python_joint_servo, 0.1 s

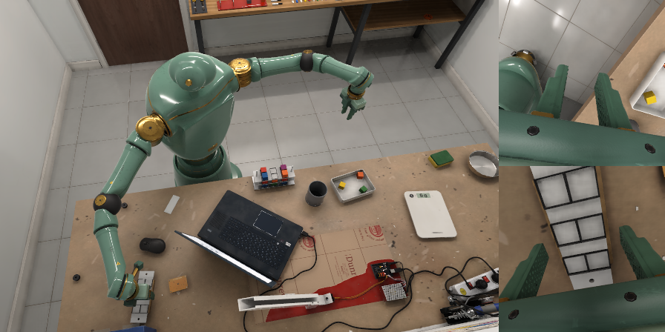R joints 76 69 -60 53 -133 106 172, 500 -640 807, 0 0 -100, 69 72 0, 78. L joints 107 62 -73 74 139 -139 -43, 553 483 980, 0 0 -100, 95 -30 0, 31. Torso joints 207. Base. Camera 917 -484 2036, -38 37 -85, 69 72 0
right.servo_j([1.335, 1.206, -1.043, 0.930, -2.327, 1.846, 3.006])
right.gripper.move(0.078)
left.servo_j([1.865, 1.089, -1.279, 1.283, 2.426, -2.428, -0.757])
left.gripper.move(0.031)
torso.move(0.207)
base.move(0.000, 0.000, 0.000)

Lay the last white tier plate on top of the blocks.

right.servo_j([1.251, 1.183, -0.954, 0.914, -2.354, 1.822, 3.008])
